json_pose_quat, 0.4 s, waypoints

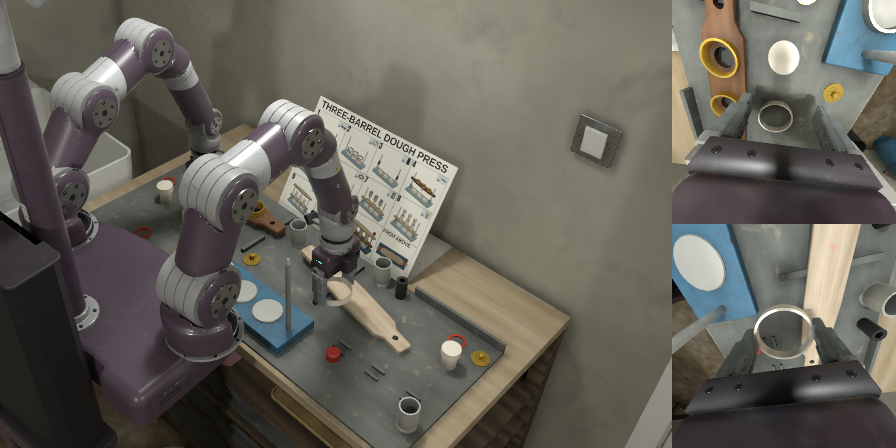R 420 -186 107, 0 -1 -100, 100 -9 0, 76. L 461 220 104, 0 -1 -100, -100 9 0, 85. Base. Camera -467 -836 1226, 61 45 -65, 62 -78 4
{"right": {"position": [0.420, -0.186, 0.107], "rotation": [0.002, 0.737, 0.676, -0.002], "gripper": 0.076}, "left": {"position": [0.461, 0.220, 0.104], "rotation": [0.004, 0.676, -0.737, 0.002], "gripper": 0.085}, "base": [0.000, 0.000, 0.000]}

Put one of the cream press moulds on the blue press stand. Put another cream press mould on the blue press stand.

{"right": {"position": [0.413, -0.081, 0.103], "rotation": [-0.001, 0.737, 0.676, 0.001], "gripper": 0.072}, "left": {"position": [0.471, 0.282, 0.064], "rotation": [0.001, 0.676, -0.737, -0.001]}}
